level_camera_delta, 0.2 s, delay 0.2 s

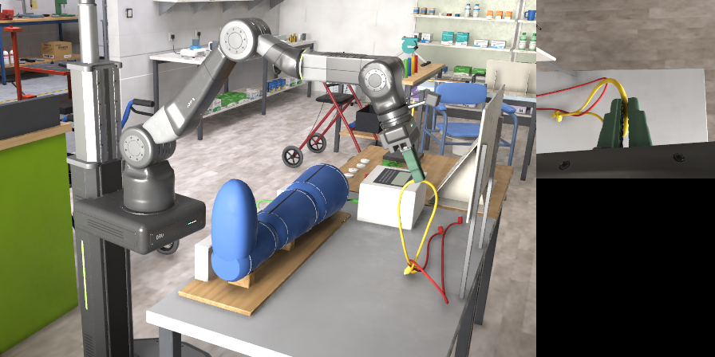R 333 381 1205, 42 89 -17, -38 0 -93, 5. Base. Camera 737, 1 31 95, 100 -3 0

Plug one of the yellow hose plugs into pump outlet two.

R471412507498501495495 B500500500
